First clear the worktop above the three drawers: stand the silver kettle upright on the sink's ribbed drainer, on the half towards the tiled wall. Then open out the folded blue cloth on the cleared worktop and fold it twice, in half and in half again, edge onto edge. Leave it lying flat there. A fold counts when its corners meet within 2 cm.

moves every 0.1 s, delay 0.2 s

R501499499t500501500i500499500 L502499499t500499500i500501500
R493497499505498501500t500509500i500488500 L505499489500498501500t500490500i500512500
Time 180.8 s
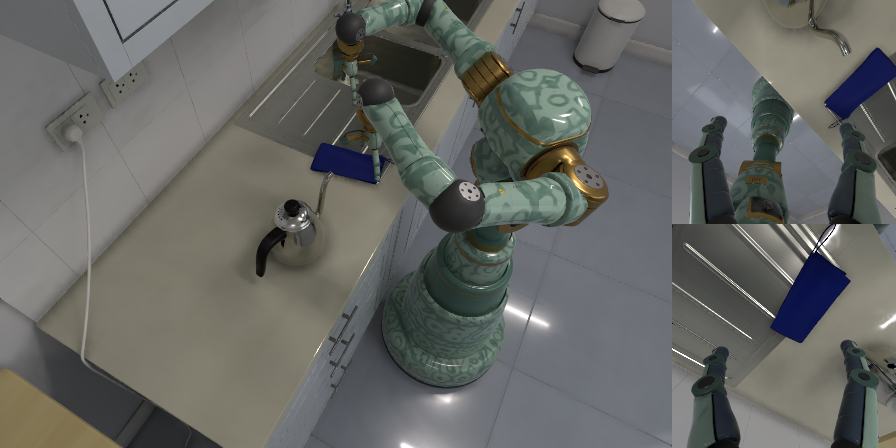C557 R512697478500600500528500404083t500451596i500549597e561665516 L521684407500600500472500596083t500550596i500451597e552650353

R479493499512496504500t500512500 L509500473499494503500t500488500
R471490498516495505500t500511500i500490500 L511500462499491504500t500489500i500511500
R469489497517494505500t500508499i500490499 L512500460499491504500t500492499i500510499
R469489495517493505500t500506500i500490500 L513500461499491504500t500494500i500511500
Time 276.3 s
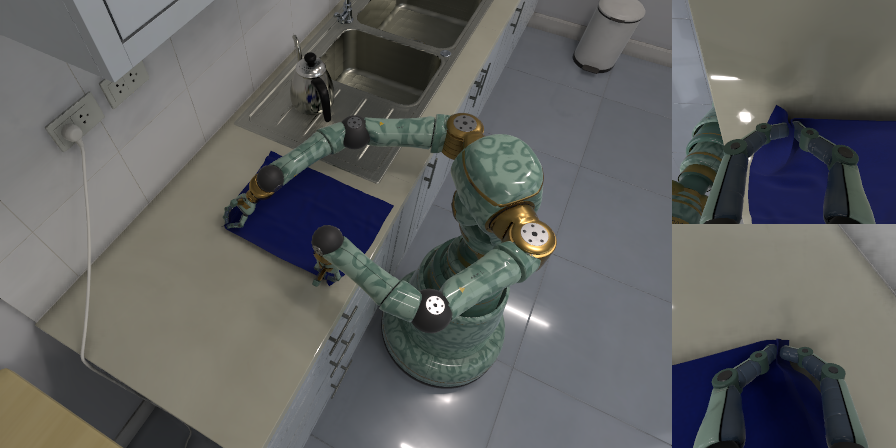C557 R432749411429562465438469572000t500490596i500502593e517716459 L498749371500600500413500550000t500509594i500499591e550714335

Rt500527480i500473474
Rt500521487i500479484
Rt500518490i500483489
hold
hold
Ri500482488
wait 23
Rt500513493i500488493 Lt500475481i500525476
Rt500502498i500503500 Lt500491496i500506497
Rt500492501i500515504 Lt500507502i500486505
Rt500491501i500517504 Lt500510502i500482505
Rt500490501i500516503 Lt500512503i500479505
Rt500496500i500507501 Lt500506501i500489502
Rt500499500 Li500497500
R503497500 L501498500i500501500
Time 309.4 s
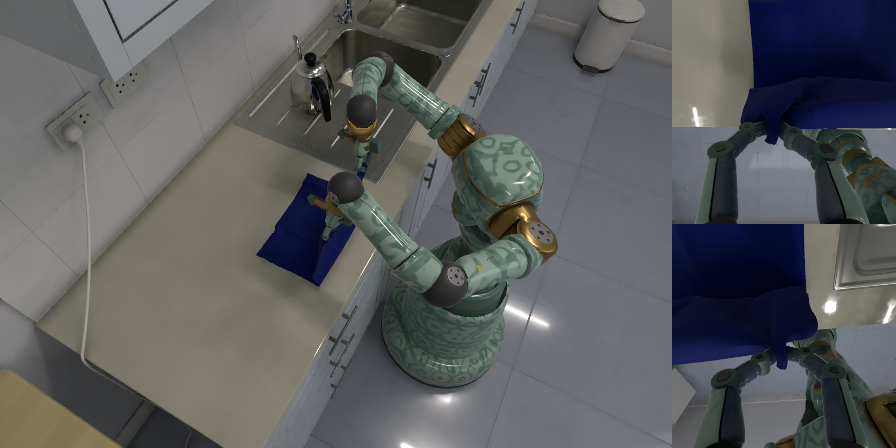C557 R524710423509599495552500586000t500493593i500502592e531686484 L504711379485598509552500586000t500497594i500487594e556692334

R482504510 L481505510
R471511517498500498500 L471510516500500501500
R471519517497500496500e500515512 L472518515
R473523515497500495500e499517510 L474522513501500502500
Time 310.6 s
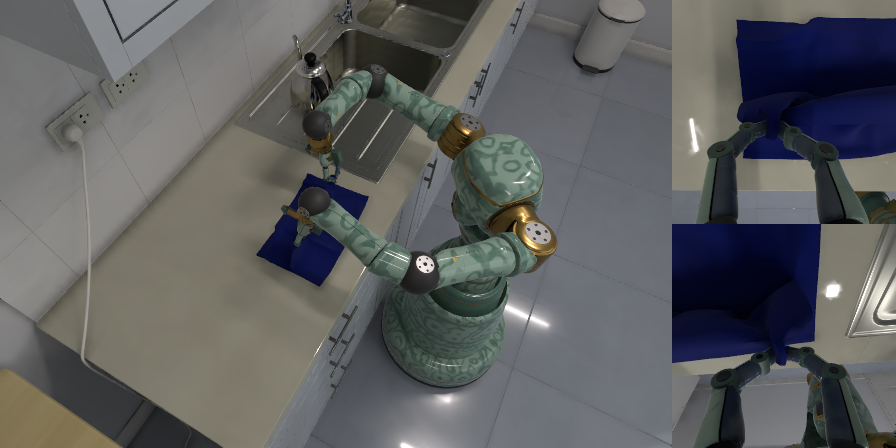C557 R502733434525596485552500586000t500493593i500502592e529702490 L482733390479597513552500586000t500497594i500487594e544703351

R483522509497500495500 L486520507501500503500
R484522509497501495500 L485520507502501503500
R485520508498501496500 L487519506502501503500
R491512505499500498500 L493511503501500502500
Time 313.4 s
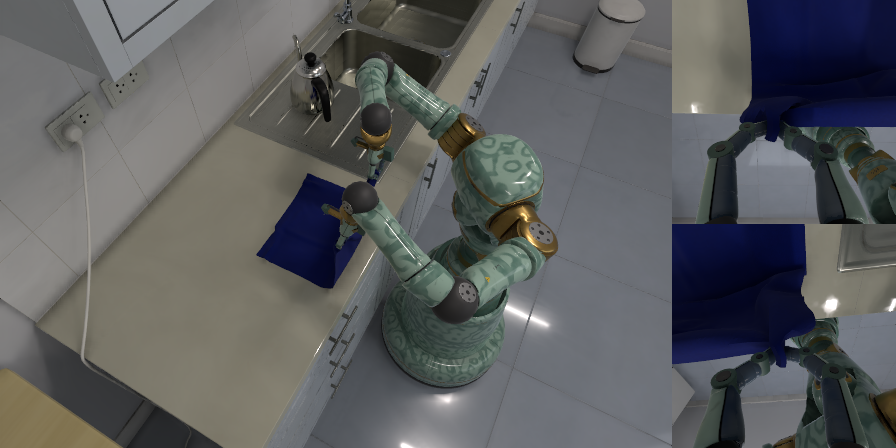C557 R526713422509599495552500586000t500493593i500502592e531686483 L506714378485598509552500586000t500497594i500487594e557693332

R476522513497500495500 L477520511501500502500
R477523513497500494500 L477521511501500502500
R477523512496500494500e499514506 L478522511501500503500
R478521511497500495500 L480520510501500503500
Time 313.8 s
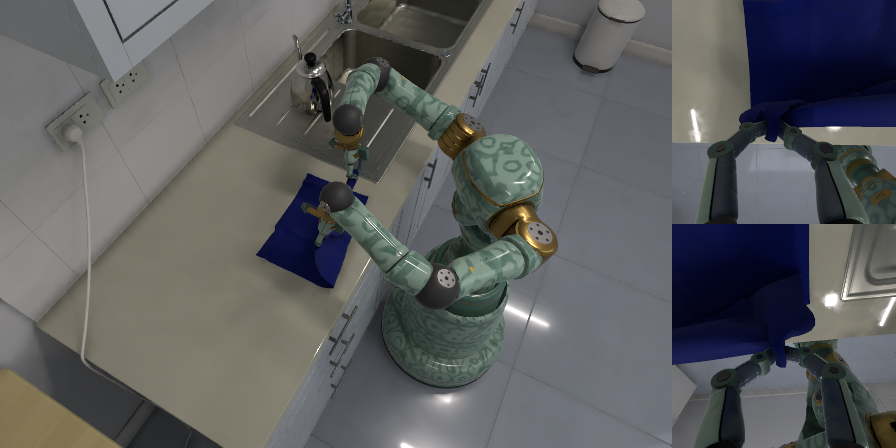C557 R515721428516598491552499586000t500493593i500502592e530694488 L495722384483598510552500586000t500497594i500487594e551696340

R487513507 L488512506
R497504502499500500500
hold
R502499499500500500500 L502499499
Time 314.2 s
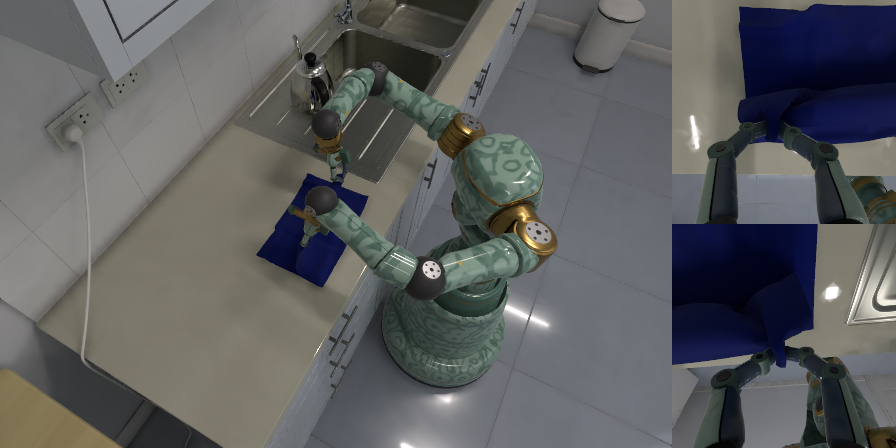C557 R507729432522597487551500586000t500493593i500502592e530699490 L487729387481597511552500586000t500497594i500487594e546700346

hold
hold
hold
hold
R513485494499500498500 L513486494500500499500
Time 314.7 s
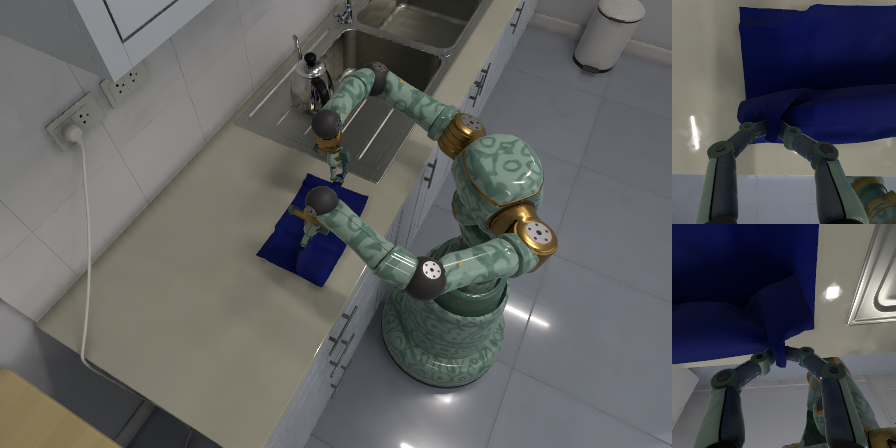C557 R507729431522597487551500586000t500493593i500502592e530699490 L487729387480597511552500586000t500497594i500487594e546700346

R525471489498500496500 L524472488499500498500
R530468486497500496500 L529468485498500497500
R530472486497500496500 L530472486498500497500
R531483485499500497500 L531481485
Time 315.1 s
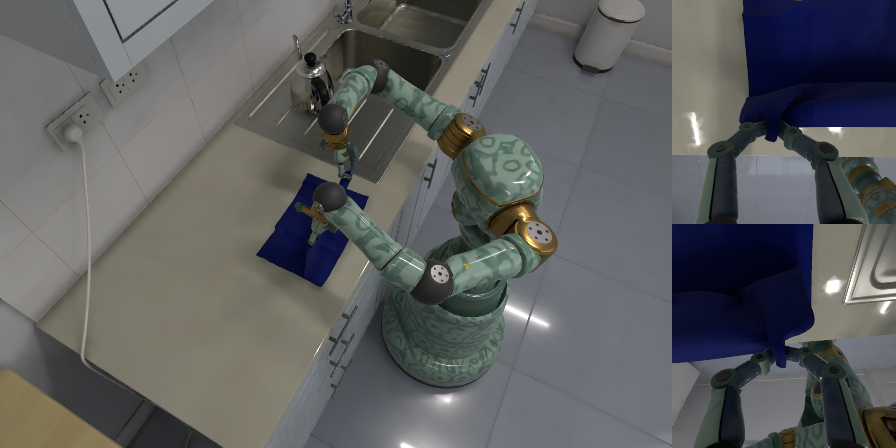C557 R515719427526595484552500586000t500493593i500502592e530695489 L495720383483598510552500585000t500497594i500487594e550696341

R533495483 L532490484
R535502482500500499500 L533496483
R532505485e499494494 L530499485
R509504497 L508500496
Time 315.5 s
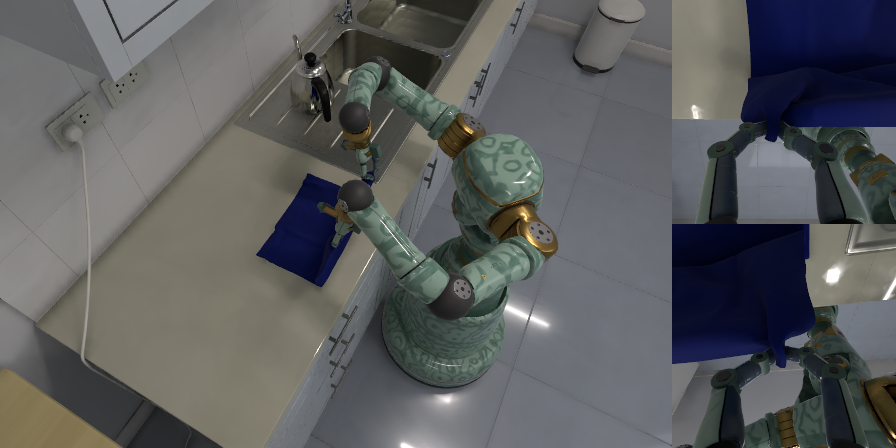C557 R527715421529594483552500586000t500493593i500502592e530693488 L507715378484598509552500586000t500497594i500487594e555694334

R484503509 L484501508
R472508516 L473507515
R472514516499500499500 L473513515501500501500
R473517514499500499500 L475519513501500502500
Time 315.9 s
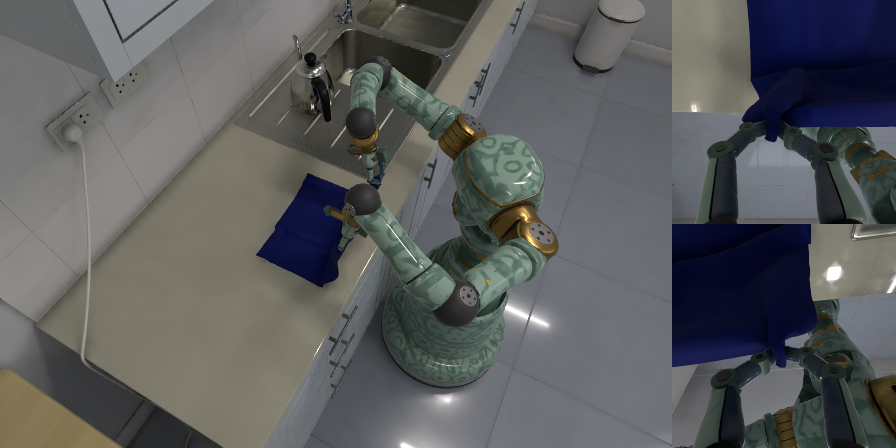C557 R528718421529594483552500586000t500493593i500502592e530692487 L507716377485598509552500586000t500497594i500487594e557694331

R474520514499500499500 L476522512501500503500
R474521514499500498500 L475523513502500503500
R474521514499500498500 L475523513502500503500
R475521513499500499500 L476522512501500503500
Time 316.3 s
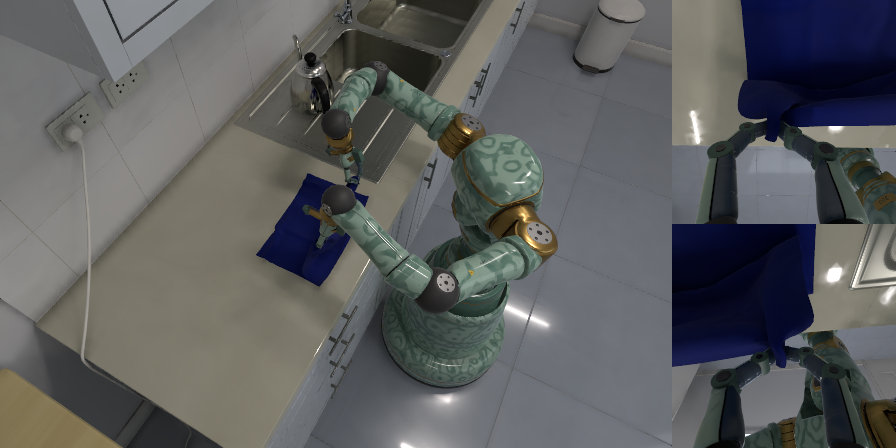C557 R514727428532593481552500586000t500493593i500502592e530700491 L493726385482598512552500586000t500497594i500487594e549699341

R476521512499500499500 L478521511502500504500
R478520512 L479521510502501504500
R478520512500501499500 L480521510502501503500
R478520512500501499500 L480521510502500503500
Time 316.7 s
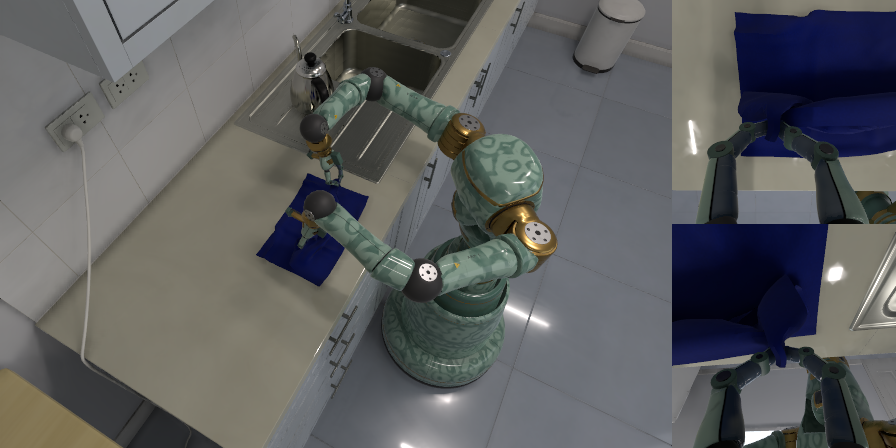C557 R504736434534592479552500586000t500493593i500502592e529704491 L484734389477596514552500585000t500497594i500488594e546703346

R478520511 L479521510502500504500
R478520511499501499500 L480521510502501504500
R480519510e494505490 L482519509502501503500
R489511507 L490511505501500502500
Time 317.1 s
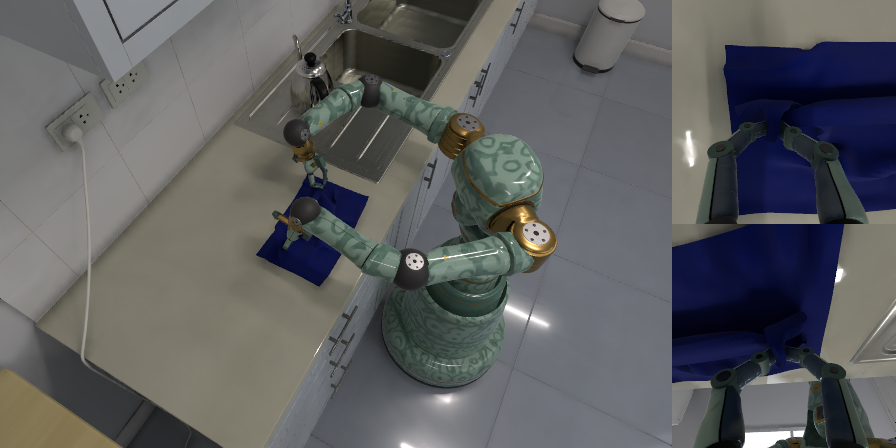C557 R493745439535591479553500585000t500493593i500502592e527708489 L474744394473595517553500585000t500497594i500488594e542709355

R498502502 L498503501
hold
hold
Rt500529474i500469462 Lt500474469i500539461
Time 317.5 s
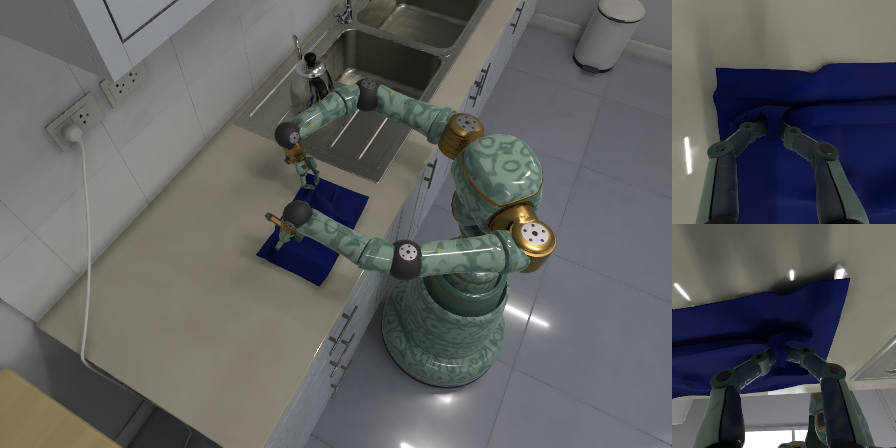C557 R489749441536591478553500585000t500493593i500502592e526709487 L470749397471594518553500585000t500497594i500488594e540712363

Rt500522484i500475477 Lt500482482i500534475
Rt500502499i500496498 Lt500501497i500512496
Rt500485503i500519505 Lt500524503i500491503
Rt500482503i500523504 Lt500527502i500486503
Rt500482502i500524503 Lt500526502i500482503
Rt500493501i500511501 Lt500510500i500491501
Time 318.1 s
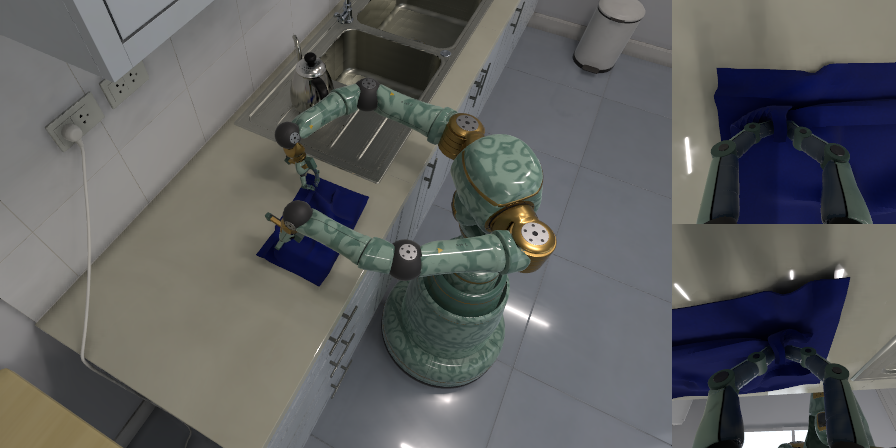C557 R489749441536591478553500585011t500486595i500508595e526709487 L469748396471594518553500585011t500509595i500488595e540712363

Rt500499500 Lt500501500i500497500
R500498500t500502500i500499500 L502498500500500501500i500504499
R495493503 L497493502502500504500t500489498i500518496
R491486505501500502500 L493487504504500506500t500481494i500529489
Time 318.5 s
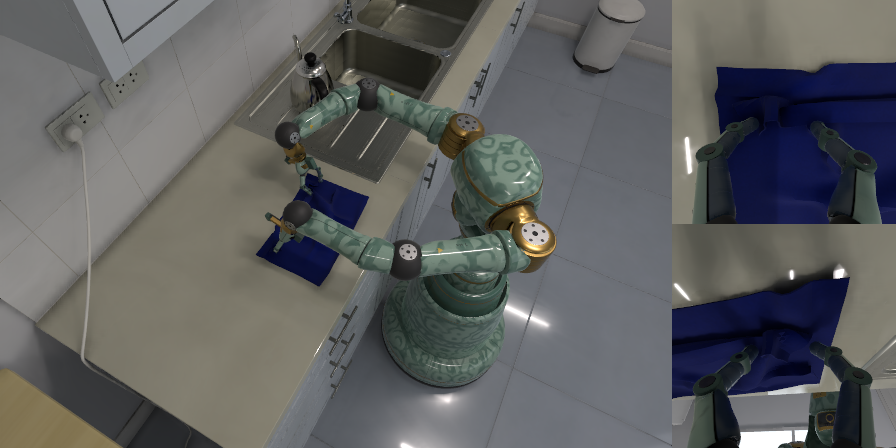C557 R489749441536591478553500585039t500475597i500525597e526709487 L469748397471594518553500585039t500525596i500476597e540712363

R494476503505500507500 L497477502503500504500t500501501i500496501
R500467500508500512500 L504468499t500508502
R504463498508500514500 L507463497
R505466498508500513500 L507466497
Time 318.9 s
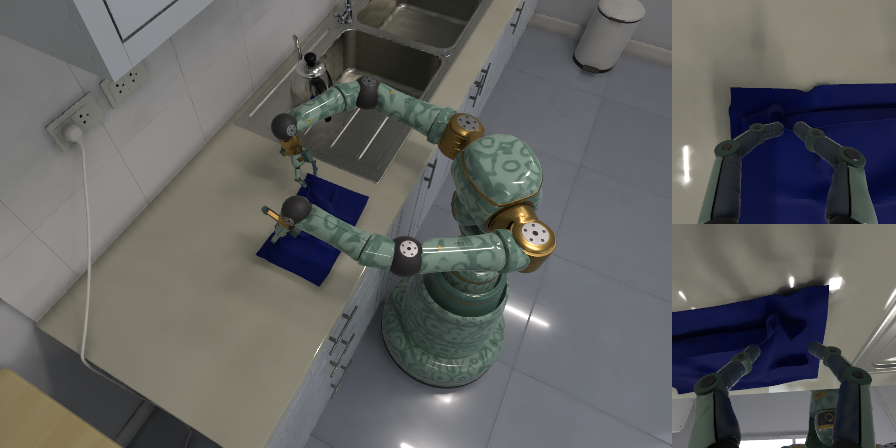C557 R485741443529594482553500585037t500476597i500524597e525706486 L467741398466591522553500585015t500516595i500490594e540710363

R503479499505500508500 L505479499
R502492499 L503493499
R501498499
hold
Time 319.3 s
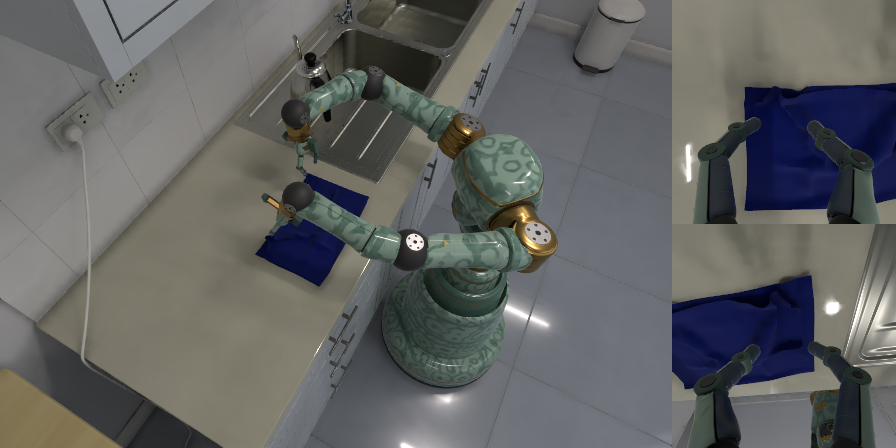C557 R486730443515599491553500585037t500476597i500524597e527700487 L469730397466591522553500585036t500524596i500477597e541703364

hold
hold
L503499499
R502499499 L504499499
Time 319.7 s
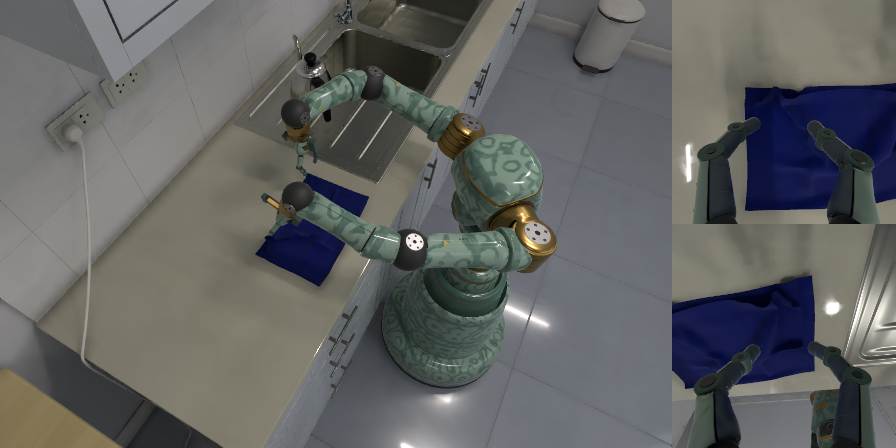C557 R486730443515598491553500585037t500476597i500524597e527699487 L468730397466591522553500585037t500524596i500477597e541703364

hold
hold
R502499500
hold
R502503501499499502500t500505500i500495500 L500504498501500503500t500495500i500505500
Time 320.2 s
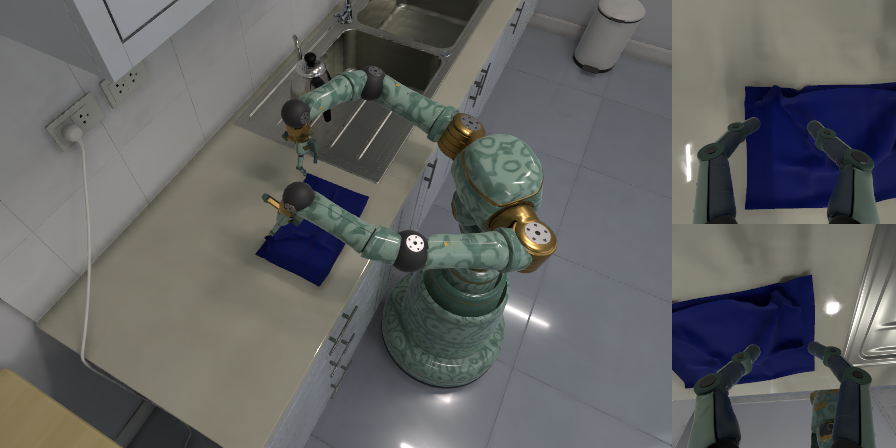C557 R486730443515598491553500585037t500476597i500524597e528699487 L469730397466591522553500585037t500524596i500477597e541703363

R501510503495499506500 L494511497503499507500
R500515504493498508500t500505500i500495500 L490515497504498509500t500495500i500505500
R500517505492498509500t500505500i500495500 L489517497504497510500t500495500i500506500
R500517505492498509500t500502500i500498500 L490518497505497510500t500494498i500509497
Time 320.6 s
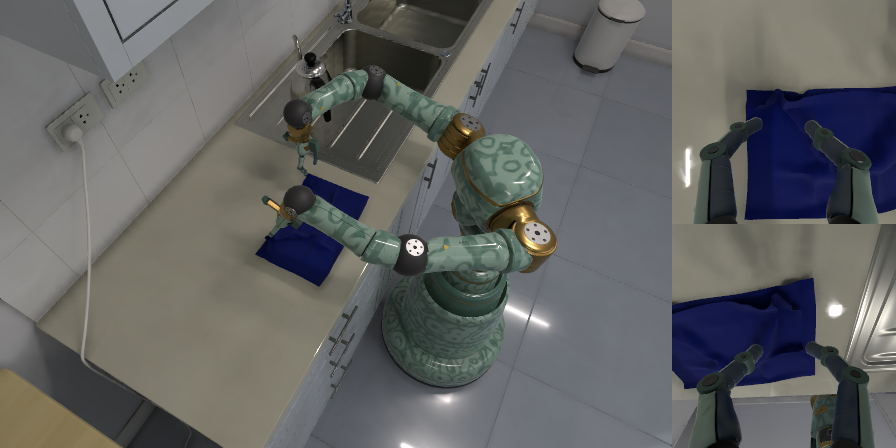C557 R486732443511599487552505585031t500479597i500521597e529701490 L467732397461589523552501585030t500521597i500479597e541705361

R500517505492498509500t500512496i500482494 L490517497505498510500t500481492i500527487
R501512504494499507500t500502500i500497500 L492513497503499508500t500492498i500512496
R501505502497500504500t500513495i500482493 Lt500504502i500494503
Rt500496501i500506502 L501500499501499501500
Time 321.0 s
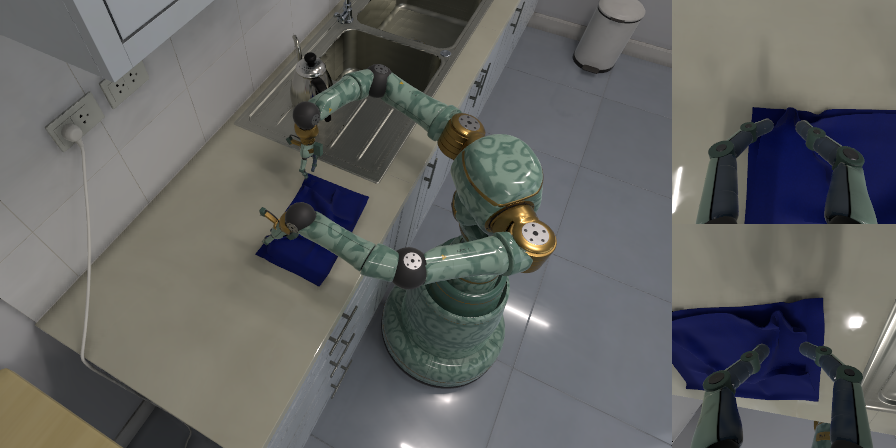C557 R485740445498597476548522585019t500485596i500515596e534706497 L461740396448581527549502587009t500511594i500491594e541711357

Rt500496501
hold
Rt500495501i500507501 Lt500502500i500497500
hold
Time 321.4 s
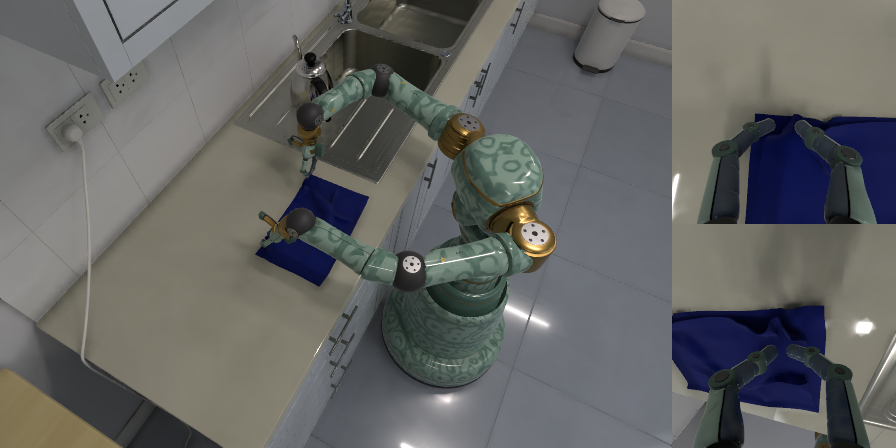C557 R485742446495596473547526584011t500488595i500510595e535707499 L460741395445578528548502588017t500515596i500487597e541713356

hold
Li500499500
R501501499 L502502500
R501505499 L501506500
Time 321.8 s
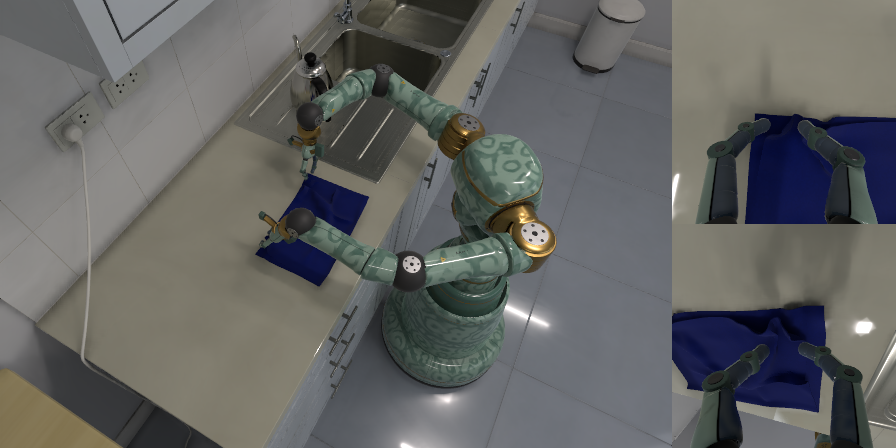C557 R485742446495596473547526584022t500483596i500516596e535707499 L460741395445578528548502588021t500516596i500484597e541713356

R500508500 L501508500
R499509500 L501509500
R499509499 L501509500500500500500
R500508499 L500509500500500499500
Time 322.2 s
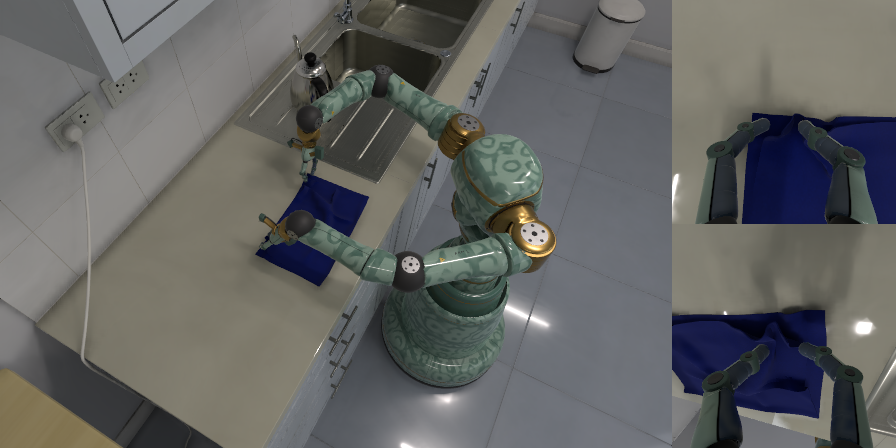C557 R485745446495596473547526584022t500483596i500517596e535708499 L460744396445579528548502588022t500516596i500484597e541714357

R500506499500499500500 L501507500
hold
hold
R502499500
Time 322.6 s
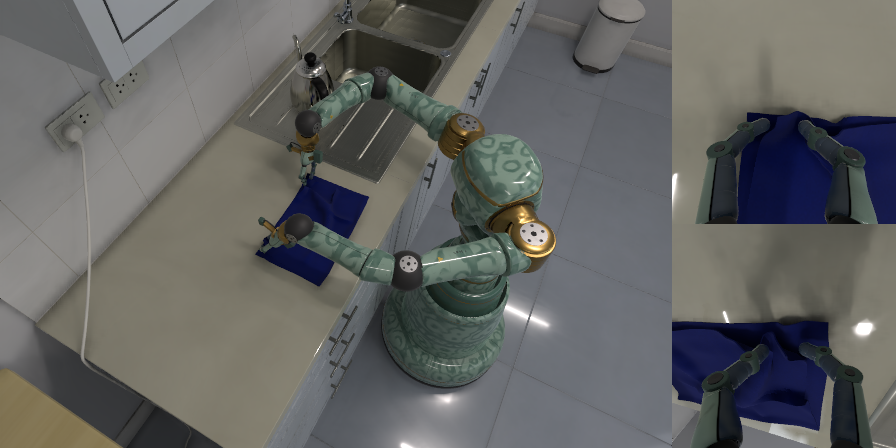C557 R484748446495596473546526585022t500483596i500517596e534709499 L459748396446579528548502588022t500516596i500484597e541716358

Rt500504500i500496500 Lt500496500i500505500
hold
Rt500504500 Lt500496500i500505500
Rt500504500i500496500 Lt500496500i500505500
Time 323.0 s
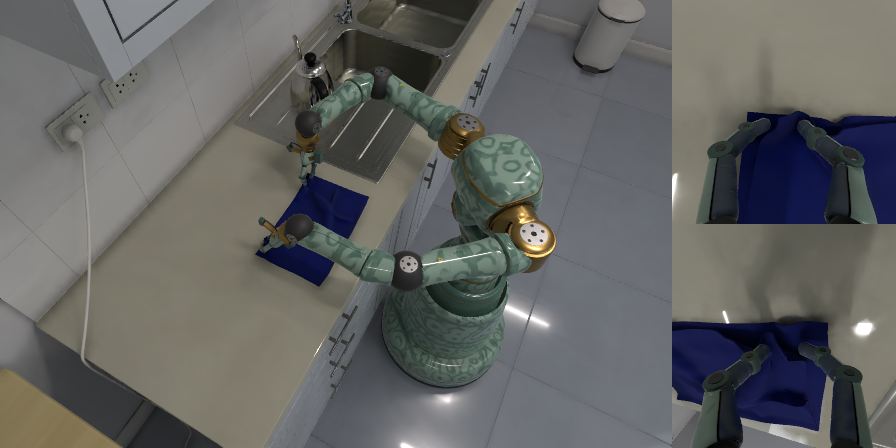C557 R484748446495596473546526585019t500485596i500515596e534709499 L459748396445579528548502588018t500515596i500486597e541716358

Rt500504500i500496500 Lt500496500i500505500
Rt500504500i500496500 Lt500496500i500505500
Rt500504500i500496500 Lt500496500i500505500
Rt500504500i500496500 Lt500495500i500505500
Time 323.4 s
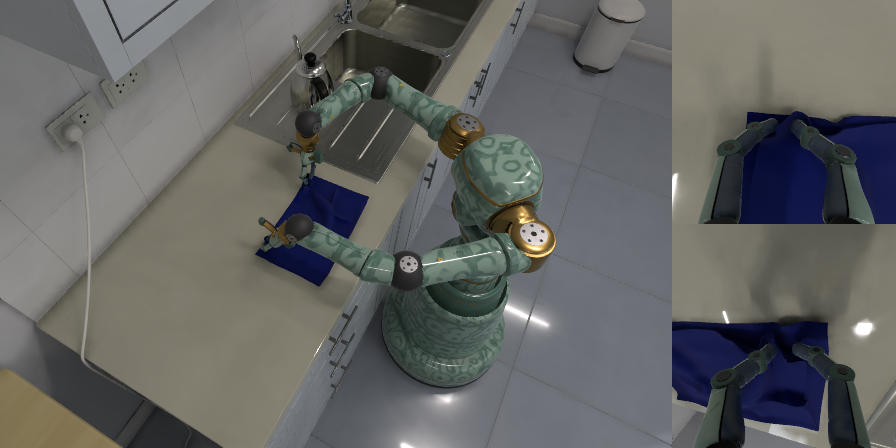C557 R484748446495596473546526585010t500490596i500511596e534709499 L459748396445579528548502588008t500510596i500491597e541716358

Rt500504500i500496500 Li500505500
Rt500504500i500496500 Lt500495500i500505500
Rt500504500i500496500 Lt500494500i500506500
Rt500505500i500495500 Li500507499
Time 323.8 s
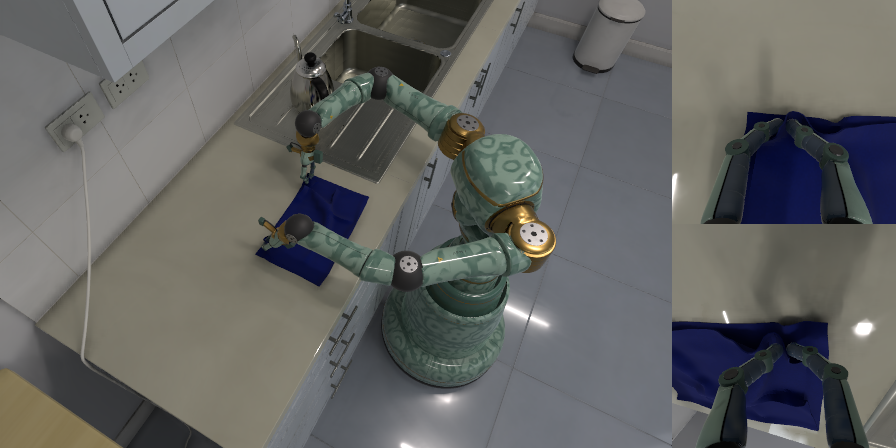C557 R484748446495596473546526585001t500495596i500507597e534709499 L459748396445579528548502588000t500506597i500495598e541716358

Rt500506500i500494500 Lt500492498
Rt500507499i500493499 Lt500487493i500518490
Ri500491499 Lt500473480i500536467
Rt500512494i500483492 Lt500465463i500540441
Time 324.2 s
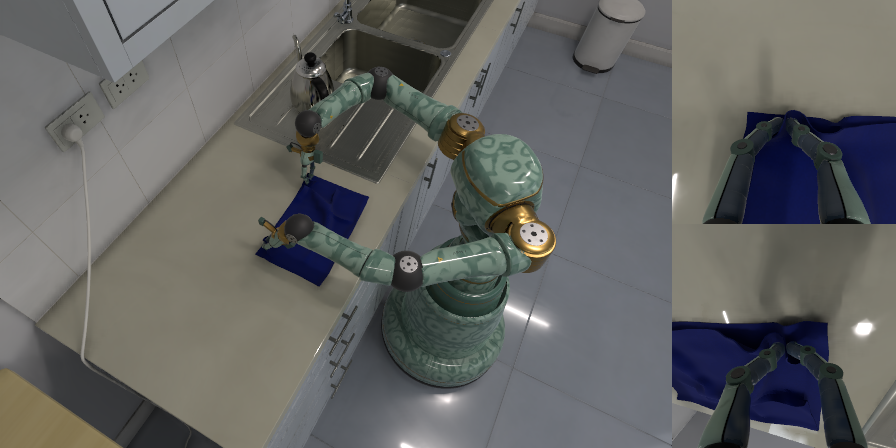C557 R484748446495596473546526585000t500496598i500507599e534709499 L459748396445579528548502588000t500505599i500495599e541716358

Rt500527480i500464469 Lt500464459i500538435
Rt500536463i500460443 Lt500466461i500537437
R501499501t500537457i500461436 L500499498500500502500
R502498505499500501500t500535458 L498498495500499504500t500467463i500538438
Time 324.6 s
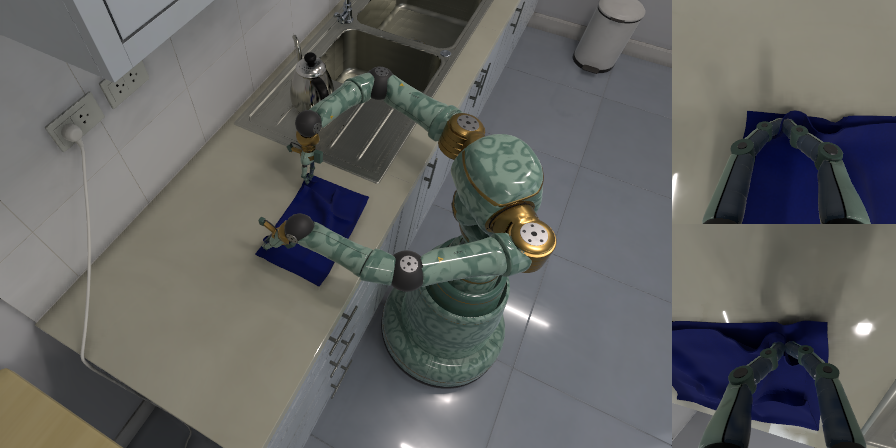C557 R484748446495596473546526585000t500496599i500505599e534709499 L459748396446579528548502588000t500503596i500497598e541716358

R502497509498500501500t500535459 L497497493499499506500i500538439
R502497510498500501500t500535460i500461439 L497497493499499507500
R501497510498500501500t500535461 L497497493499499507500
R501497509498500501500t500532466 L496498493499498506500
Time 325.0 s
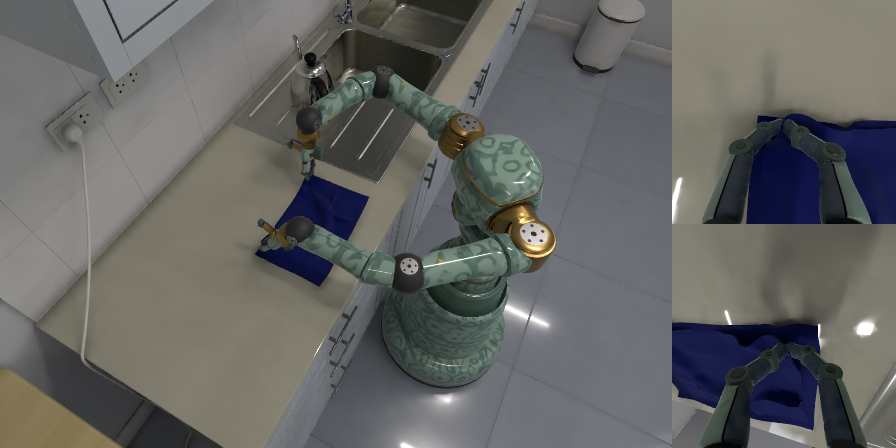C557 R484748449495596471546528584000t500499595i500506597e536710500 L457747394440576526547506588000t500503596i500497597e541716357

R501498507 L498498495499499505500t500466464
R502498503500500501500
L502499499
hold
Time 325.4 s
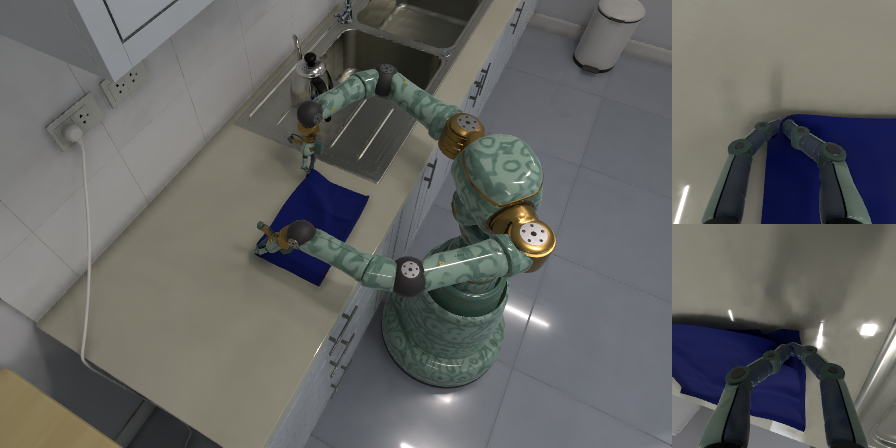C557 R484747453494595469546530584000t500500594i500507597e538710503 L455747392434571524544511589000t500503595i500496597e542717355

L502499499
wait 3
R499502501 L501502499
R497505502 L500505499
R496505502 L500507499
